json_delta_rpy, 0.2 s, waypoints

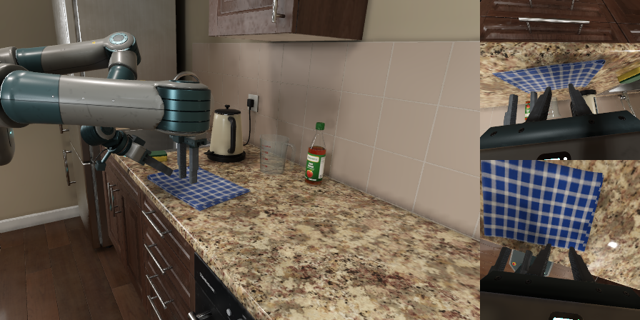R 574 -185 994, 0 0 -100, 20 -98 0, 46. L 531 -90 996, 77 16 -62, -20 98 0, 44. Camera 174 -1052 1373, 54 78 -32, 83 -56 4

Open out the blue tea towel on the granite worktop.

{"right": {"position": {"x": -0.9, "y": -0.6, "z": -10.1}}, "left": {"position": {"x": 0.4, "y": -0.3, "z": 0.1}}}
